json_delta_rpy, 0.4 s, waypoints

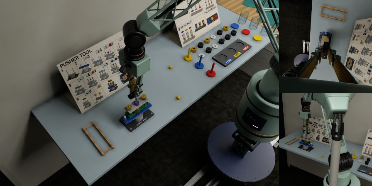R 653 -428 215, 0 0 -100, 0 -100 0, 23. Base. Camera 1187 209 1197, -42 -48 -77, -75 66 0

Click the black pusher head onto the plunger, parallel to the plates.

{"arm": {"position": {"x": 0.3, "y": -16.0, "z": -4.0}, "rotation": {"roll": 0.2, "pitch": 0.1, "yaw": -0.1}, "grip": 0.00}, "base": {"forward": 0.1, "left": 0.0, "turn_left": 0.0}}
